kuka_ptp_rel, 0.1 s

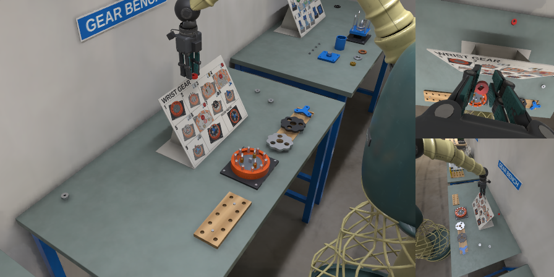R joints 143 11 7 92 -16 -52 40, 805 -258 324, 0 0 -100, -50 -87 0, 27. Torso joints 733. Base. Camera 456 971 1019, 18 -76 -62, -98 -22 -1

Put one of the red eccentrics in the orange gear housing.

PTP_REL {A1 1.31, A2 -0.45, A3 0.52, A4 2.96, A5 -0.88, A6 1.44, A7 -0.94}
GRIP(20.5)
